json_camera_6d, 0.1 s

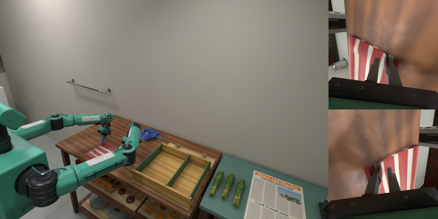R -306 322 1393, -45 89 -6, -38 -25 -89, 19. L -495 264 1497, -20 96 -18, 38 25 89, 19. Base. Camera 912, 5 -91 -41
{"right": {"position": [-0.306, 0.322, 1.393], "rotation": [0.809, 0.374, -0.453, -0.384, -0.247, -0.890], "gripper": 0.019}, "left": {"position": [-0.495, 0.264, 1.497], "rotation": [-0.900, -0.112, 0.421, 0.385, 0.246, 0.890], "gripper": 0.019}, "base": [0.000, 0.000, 0.000]}

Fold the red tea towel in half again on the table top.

{"right": {"position": [-0.297, 0.324, 1.389], "rotation": [0.809, 0.375, -0.454, -0.385, -0.247, -0.889], "gripper": 0.019}, "left": {"position": [-0.503, 0.262, 1.502], "rotation": [-0.901, -0.111, 0.420, 0.385, 0.246, 0.890], "gripper": 0.019}, "base": [0.000, 0.000, 0.000]}
